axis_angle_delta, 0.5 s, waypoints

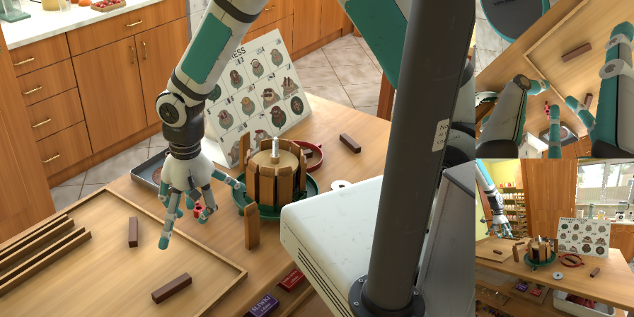R 417 283 169, 0 -1 -100, 90 43 0, 39, tips 0 -27 146, 111 -36 131, 16 22 146, -16 22 147, -113 -37 129. Base. Camera -372 504 847, 77 -32 -56, -40 -92 -3

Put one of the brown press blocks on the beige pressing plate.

position: -3.9 7.6 -9.1; rotation: 0.04 0.02 -1.00 11.1; gripper: 3.8; thumb: 0.0 0.1 0.0; index: 0.2 0.0 -0.2; middle: 0.0 0.0 -0.1; ring: 0.1 -0.1 0.0; little: 0.0 0.1 0.1
base: 0.0 0.0 0.0
